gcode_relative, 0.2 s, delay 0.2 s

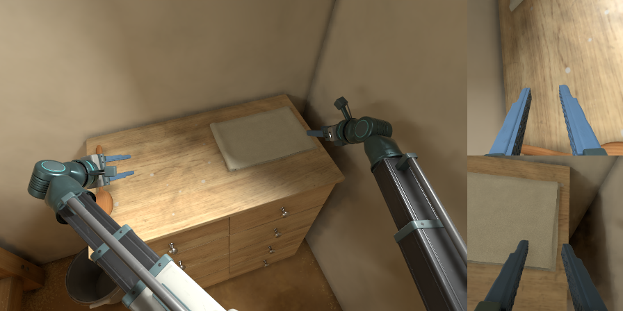R 739 272 973, 48 52 -70, 73 -68 -1, 43. L 352 733 978, 73 -1 -68, -59 -50 -63, 36. Camera 68 258 1624, 56 26 -79, 44 -90 1

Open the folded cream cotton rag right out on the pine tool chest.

T1 G91 G1 X-1.0 Y2.6 Z0.0 A0.0 B0.0 C0.0 S50.0
T2 G91 G1 X20.7 Y-34.5 Z1.9 A-8.5 B-0.1 C7.3 S36.1
